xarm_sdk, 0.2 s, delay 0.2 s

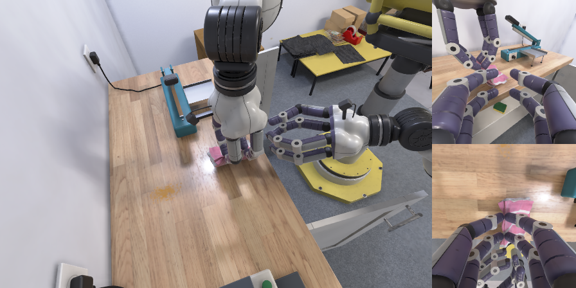R 907 -122 954, -1 0 -100, -33 -94 0, 0, tips 29 -11 236, 29 14 236, -29 13 236, -29 -13 236. L 767 -93 937, 56 -78 -27, -81 -59 0, 28, tips 29 27 234, 29 -27 235, -29 -27 235, -29 27 235. Camera 1152 144 1469, -34 -51 -79, -76 64 -8
right.set_servo_cartesian([907.0, -122.1, 954.4, -180.0, 0.4, -19.3])
right.set_gripper_position(0)
right.move_thumb(29.4, -10.6, 235.9)
right.move_index(29.5, 13.9, 235.7)
right.move_middle(-29.5, 12.7, 235.7)
right.move_ring(-29.5, -12.7, 235.5)
left.set_servo_cartesian([766.6, -92.8, 937.3, 179.6, -74.3, -53.7])
left.set_gripper_position(118)
left.move_thumb(29.5, 26.9, 234.1)
left.move_index(29.5, -26.8, 234.6)
left.move_middle(-29.5, -27.2, 234.5)
left.move_ring(-29.5, 27.5, 234.6)

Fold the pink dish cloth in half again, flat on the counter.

right.set_servo_cartesian([920.2, -88.0, 918.5, -179.9, -0.1, -19.2])
right.move_thumb(29.4, 21.3, 219.0)
right.move_index(29.5, -30.9, 210.8)
right.move_middle(-29.5, -31.1, 210.8)
right.move_ring(-29.5, 31.2, 210.6)
left.set_servo_cartesian([766.8, -92.6, 936.9, 179.5, -74.3, -53.6])
left.set_gripper_position(119)
left.move_index(29.5, -26.8, 234.2)
left.move_middle(-29.5, -27.3, 234.6)
left.move_ring(-29.5, 27.7, 234.7)
